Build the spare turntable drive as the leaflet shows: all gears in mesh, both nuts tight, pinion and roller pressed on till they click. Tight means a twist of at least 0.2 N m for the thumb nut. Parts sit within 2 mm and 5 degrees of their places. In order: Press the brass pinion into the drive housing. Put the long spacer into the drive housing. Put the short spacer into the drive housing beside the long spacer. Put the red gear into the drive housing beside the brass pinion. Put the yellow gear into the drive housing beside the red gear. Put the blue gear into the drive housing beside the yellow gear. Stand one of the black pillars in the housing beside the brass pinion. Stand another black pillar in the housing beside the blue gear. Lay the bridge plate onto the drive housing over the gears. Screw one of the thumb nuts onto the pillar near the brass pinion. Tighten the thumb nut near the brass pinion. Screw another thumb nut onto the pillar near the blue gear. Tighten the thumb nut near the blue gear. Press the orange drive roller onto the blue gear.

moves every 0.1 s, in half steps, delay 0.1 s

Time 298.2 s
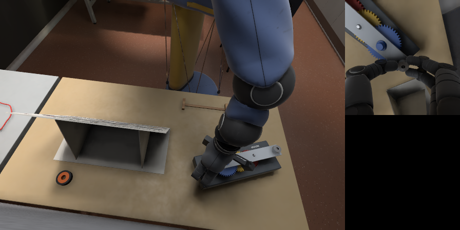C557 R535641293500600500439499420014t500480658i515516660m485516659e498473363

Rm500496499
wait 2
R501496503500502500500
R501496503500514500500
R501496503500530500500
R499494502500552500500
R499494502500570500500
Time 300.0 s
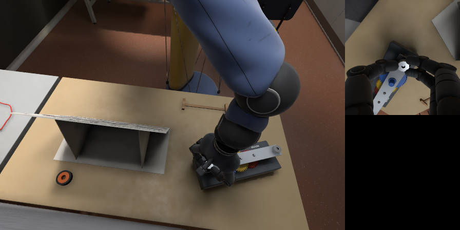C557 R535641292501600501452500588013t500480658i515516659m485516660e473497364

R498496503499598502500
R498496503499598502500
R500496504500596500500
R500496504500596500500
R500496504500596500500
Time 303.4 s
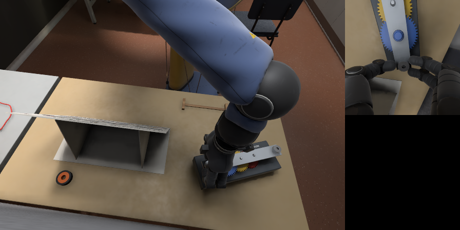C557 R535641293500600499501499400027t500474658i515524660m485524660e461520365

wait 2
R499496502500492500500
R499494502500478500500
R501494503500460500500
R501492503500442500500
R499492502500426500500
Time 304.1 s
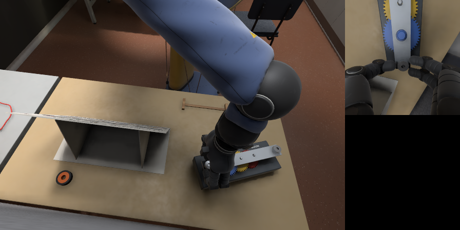C557 R535640293500600500523500403027t500474658i515524660m485524660e461520365

R497492501500414500500
R497494501498408499500
R499494502498406499500
R501494503500406500500
R499496502500406500500e510492494
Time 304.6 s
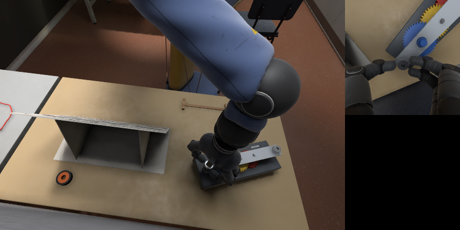C557 R535639292501600499591499460027t500474658i515524660m485524660e462516365

R499496502500406500500
R499494502500404500500
R500496504500402500500
R501496503500402500500
R501498503500402500500
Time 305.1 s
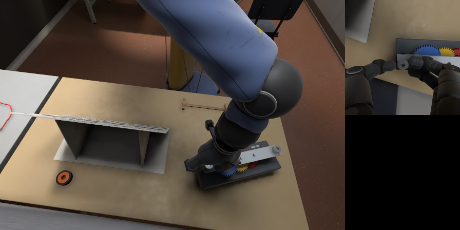C557 R535639292501600500592499539027t500474658i515524660m485524660e464511365

R499496502498402499500
R499496502498402499500
R501496503500402500500
R501496503500402500500e523476493
R501496503498402499500
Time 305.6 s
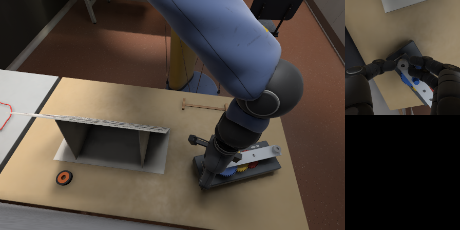C557 R535640292500600501524499597027t500474658i515524660m485524660e468504364

R500496504498402499500
R500494504500400500500
R501494503500398500500
R501496503500398500500
R501496503498398499500
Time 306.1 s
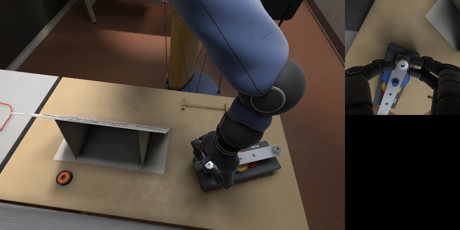C557 R535639292499600501435499576027t500474658i515524660m485524660e476493364

R500496504499396497500
R499496506501396498500
R499496506500398500500
R501496503498398499500
R501494503498400499500
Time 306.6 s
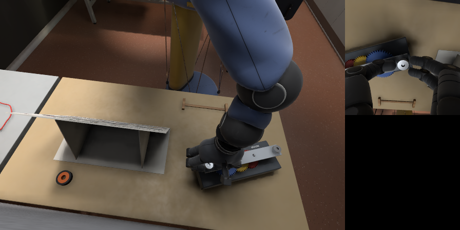C557 R535640293499600500401499489027t500474658i515524660m485524660e487481363

R498494503500406500500
R497496505501416498500
R498498503501434498500
R498500503498452499500
R498502503500472500500
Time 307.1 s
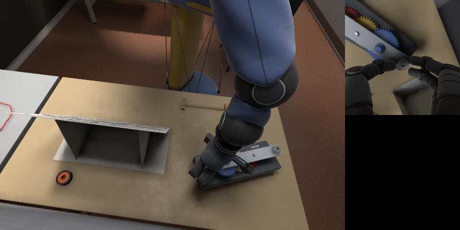C557 R535640293499600500436500423027t500474658i515524660m485524660e497473363

R501502503500486500500
hold
hold
hold
Rt500507500i500495500m500495500
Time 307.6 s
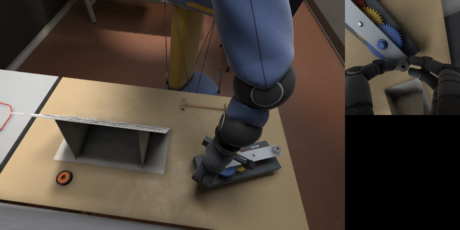C557 R535641293499600500444500417027t500474658i515524660m485524660e498473363

hold
Ri500495500m500495500
Rt500498500i500495500m500495500
Ri500495500m500495500
Ri500495500m500501500
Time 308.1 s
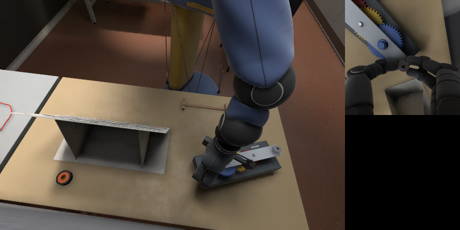C557 R535641293499600500444500417017t500478658i515517660m485518660e498473363

Rt500502499i500499499m500499499
R500496504t500505498i500498498m500498498
Rm500496498
Rt500502499i500499499m500498499
Rt500503500i500497499m500497500
Rt500504499i500496499
Ri500496498m500497499
Rt500505498i500495498m500496498
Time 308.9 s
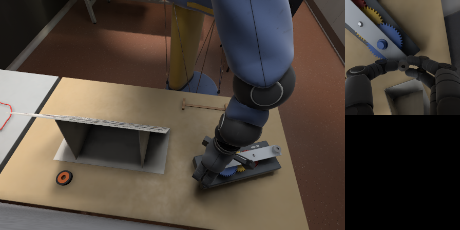C557 R535641293499600500444500417015t500480658i515517660m485517660e498473363

R499496502500504500500
R501496503500516500500
R501496503498530499500
R501496503498544499500
R501496503500558500500
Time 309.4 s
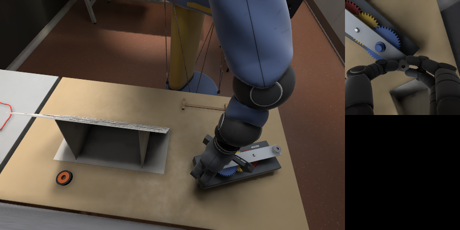C557 R535641293500600500428500431013t500480658i515516660m485516659e494475363

R501496503500568500500t500505498m500496499
R501496503500572500500i500495498
R501496503500572500500t500506497m500495498
R499496502500572500500i500494498
R499496502500574500500
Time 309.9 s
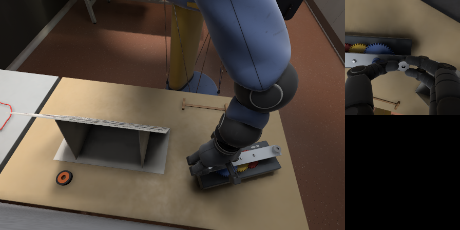C557 R535641293500600500400500490013t500481658i515516660m485516660e485483363

R499496502500574500500
R499496502500572500500
R499496502500572500500
R499496502500574500500
R501496503500574500500
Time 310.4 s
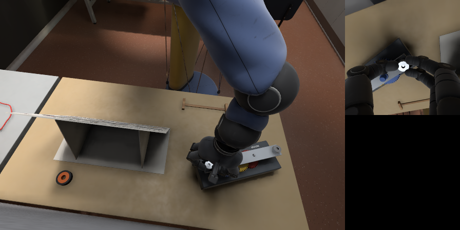C557 R535641292501600500418500557013t500480658i515515660m485516660e476492364

R501496503500574500500
R501496503500572500500
R500496504502572501500
R500496504502574501500
R500496504500574500500
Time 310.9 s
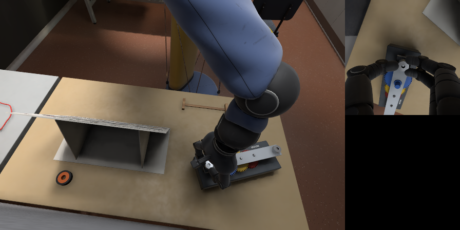C557 R535641292501600501473499596013t500480658i515515660m485516660e470500364

R498496503500572500500
R500494504500572500500
R500496504500574500500
R500496504500574500500
R500496504500574500500
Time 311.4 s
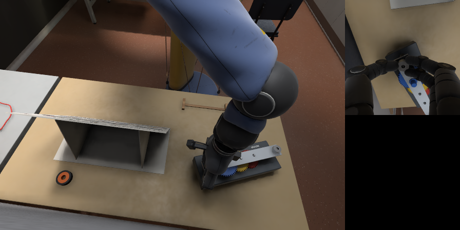C557 R535641292501600500547499588013t500480658i515515660m485515660e466507365

R500496504500574500500
R500496504500572500500
R500496504500572500500
R500496504500574500500
R500496504500574500500
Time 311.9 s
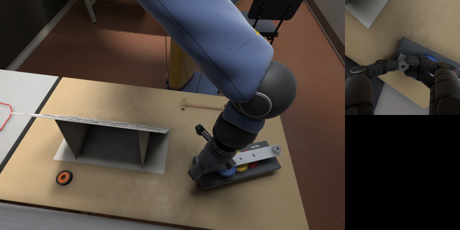C557 R535641292501600500590499544012t500480658i515515660m485515660e463511365

R500496504500574500500
R500496504502574501500
R500494504502574501500
R500496504500572500500i500497498m500496499
R500496504499572502500t500505497i500498498m500497499
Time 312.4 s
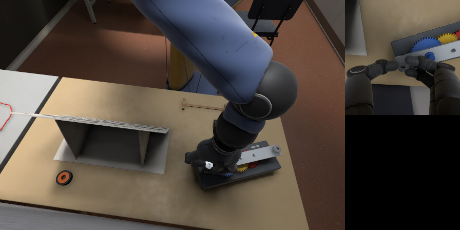C557 R535641293501600499595499470012t500480658i515514660m485516660e462515366

R500496504500574500500t500506497m500496499
R501496503500576500500i500497498m500495498
R502496501500576500500t500507496m500493497
R500496500500566500500i500498499
R497496501500548500500t500507496i500499500m500490496
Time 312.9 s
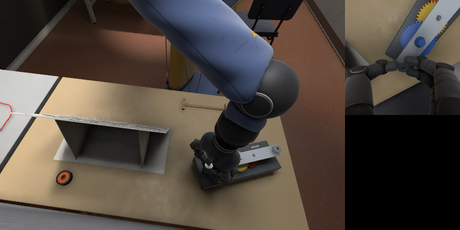C557 R535641293500600499562499421012t500480658i515512659m485519661e461518365

R497496501500532500500
R497496501500526500500
R499498502500524500500
R499498502500524500500
R499498502500524500500
